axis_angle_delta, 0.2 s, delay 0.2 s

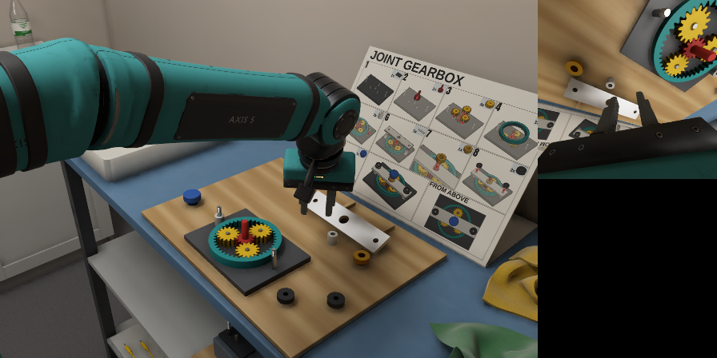R 620 -39 87, 26 16 -95, -49 87 1, 32. Camera -35 -408 591, 70 50 -51, 58 -81 -1

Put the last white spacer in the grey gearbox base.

position: 1.2 -2.9 -2.8; rotation: -0.07 -0.04 -1.00 5.5
